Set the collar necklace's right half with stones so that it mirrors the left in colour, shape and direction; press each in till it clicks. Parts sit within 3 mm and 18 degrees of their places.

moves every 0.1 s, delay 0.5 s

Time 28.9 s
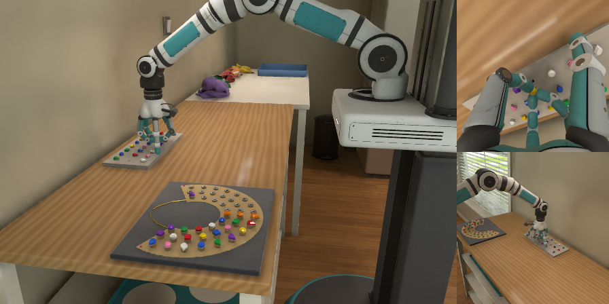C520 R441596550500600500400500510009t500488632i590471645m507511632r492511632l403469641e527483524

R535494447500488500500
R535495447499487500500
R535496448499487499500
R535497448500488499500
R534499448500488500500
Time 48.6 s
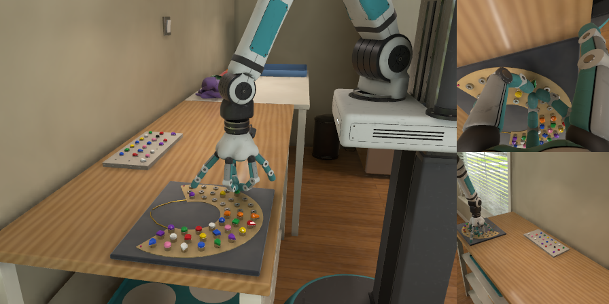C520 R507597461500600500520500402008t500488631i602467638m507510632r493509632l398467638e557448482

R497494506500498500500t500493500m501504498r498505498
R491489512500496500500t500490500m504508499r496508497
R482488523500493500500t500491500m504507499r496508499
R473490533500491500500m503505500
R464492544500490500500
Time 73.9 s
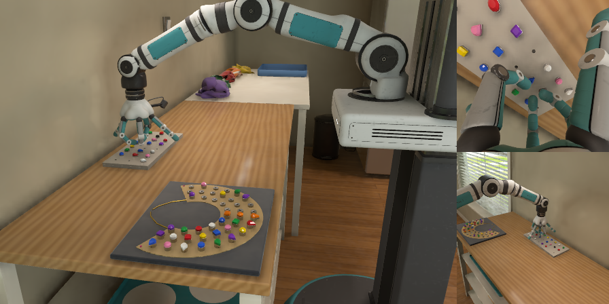C520 R429595542501600499470500405021t500481633i613463629m511515633r489515633l388463630e521494520

hold
R501505500
R500512500
R501515500
R501513500
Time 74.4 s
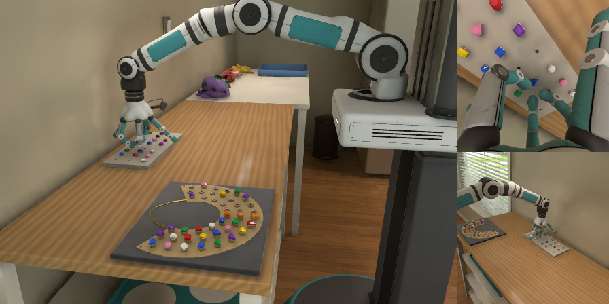C520 R428596542500600500470500405021t500481633i613463629m511515633r489515633l388463630e520496521

R501507500
hold
hold
Rt500502500m499498500r501499500l499500499
Rt500505500m497496500r503496500
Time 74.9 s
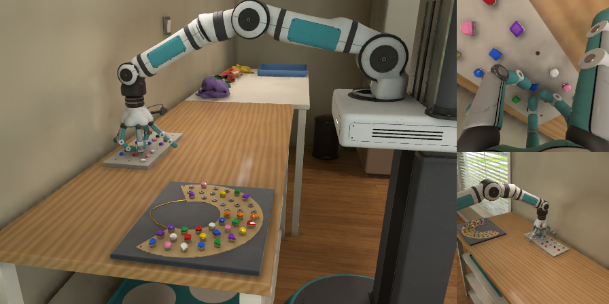C520 R428602542501600499470500405021t500481633i613463629m511515633r489515633l388463630e520498521

Rt500505500m497496500
Rt500505500m497496500r503496500
Rt500502499i499500501m499498499r501499499
Rt500507495i497501502m496494495r504495496l500501500
Rt500511491i494502505m494491491r506492492l503501503
R501498501t500510492i494502505l506502505
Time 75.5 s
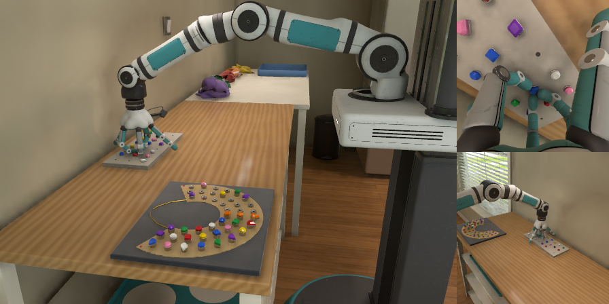C520 R428603542500600500470500405014t500485633i613463629m509512633r491513633l389464631e519500521

R501496501t500508494i494502505m494493494r504494495l506502505
R501492501t500507495i494502505m495494495r503495496l506502504
R501489500i494502505l505501503
R501486500i494502504l504501503
R501484500i494502504m496494496r503495497l506502504
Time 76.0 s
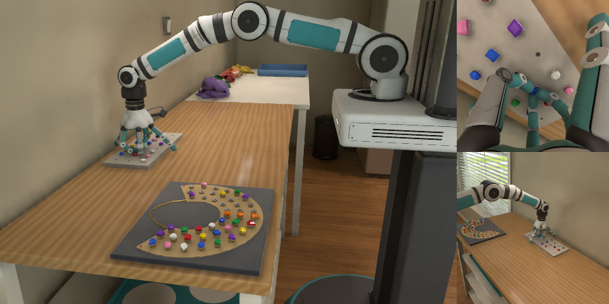C520 R428603542500600500470500405009t500488632i608465633m508510632r493510631l393466635e519500521

R502489500t500506496i495502503l505502503
Ri494502503l501500501
R501499501i495502503r503496497l501500501
Ri495502503m496495496
R502498500500499500500t500505496i496502502l499500499
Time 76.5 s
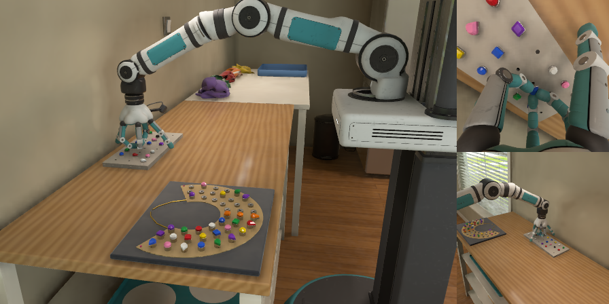C520 R428597542500600500470500405009t500488632i599468640m507510632r493510632l401468641e520496520

R505493496500495500500r502497497l497499498
R508489490500489500500m496496496
R514488480500480500500i499500500
R521490471500473500500
R528491462500470500500m497495496r503497497
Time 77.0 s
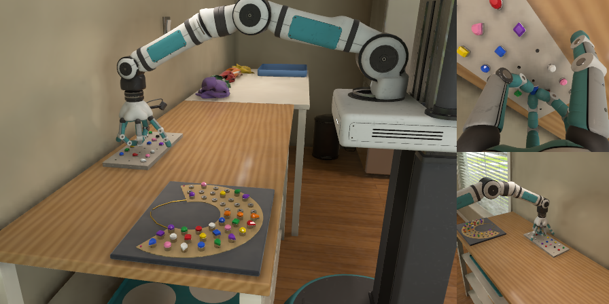C520 R428596542501600500470500404008t500488632i591470644m507510632r493510632l404469643e520496520

R533493456500469500500t500507495m496494495r504496497
R535494454500469500500m495493494r504495496
R534495454500469500500t500508494
R534497454499469499500
R534498454499469499500
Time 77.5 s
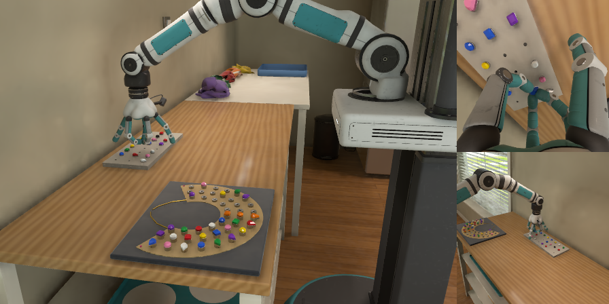C520 R437591530500600500509500400009t500488632i589471645m507510632r492510632l401468641e525480514

R534499454499470500500
R534500454500470500500
R534502454500469499500
R533503455499469499500
R530505461499470500500
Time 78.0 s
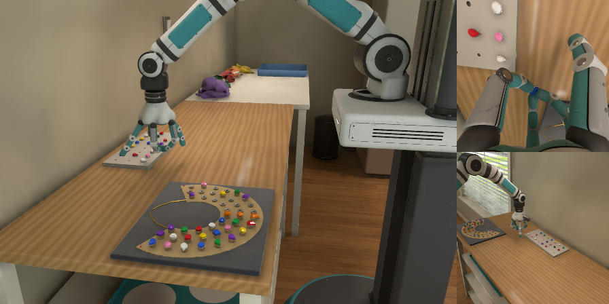C520 R453590507500600500558500419008t500488632i589471645m507510632r493510632l401468641e533467504

R525506468500471500500
R517507479500478500500
R510507488499486500500
R505505495499493499500
R503503498499497499500t500504497m497496496r502497498
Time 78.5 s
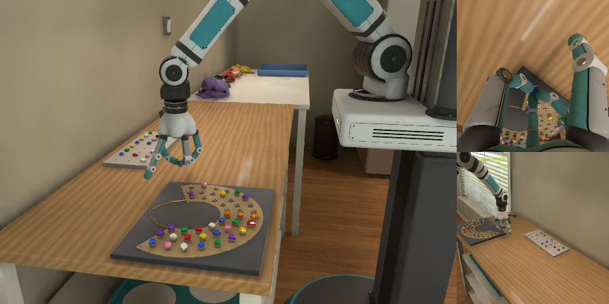C520 R472592480500600500595500470008t500488632i589471645m507510632r493510632l401468641e543457491

hold
hold
R501499501500500501500t500505496
hold
hold
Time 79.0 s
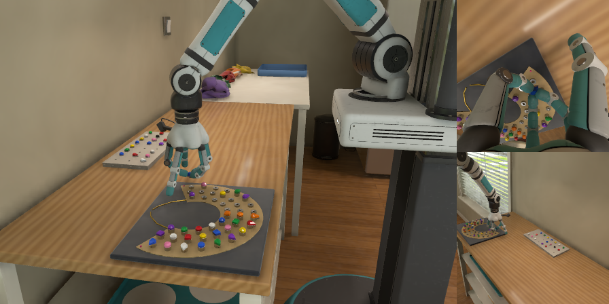C520 R477595473501600500600499494009t500488632i589471645m507510632r493510632l401468641e544457488

R501499500500500500500
hold
hold
hold
R502505501t500504497m497496497r502498498
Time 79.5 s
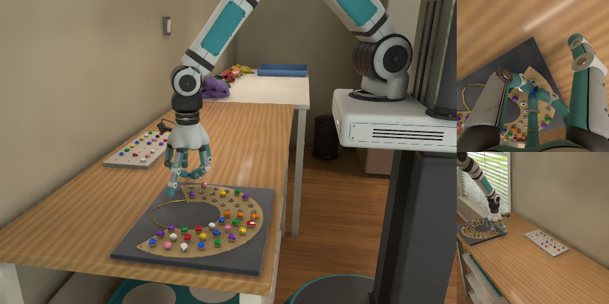C520 R477595473500600500600500495009t500488632i589471645m507510632r493510632l401468641e544457488

R503512500t500503498m497497498r502499499
R502512500t500502498i502500499m498498498l499500499
R501508500t500502499i504499498r501499500l497499498
R501506501t500501499i506498497m498498498l496499497
R501506501i507498497r501500500l494498496
R501505501i507498497l495498496
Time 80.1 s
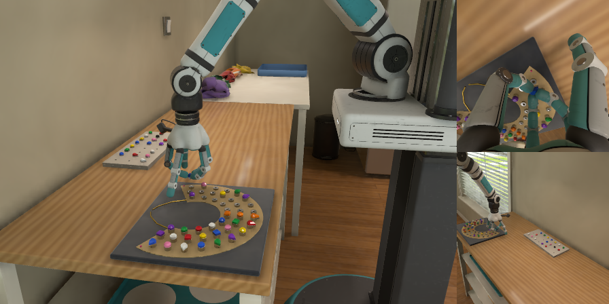C520 R477596473500600500600500495009t500488632i589471645m507510632r493510632l401468641e543457487

R501504501i505498497l495498496
R501504500i503499498r500499499
R501502500i502499498m499498499l499500499
R501499500
R501495500
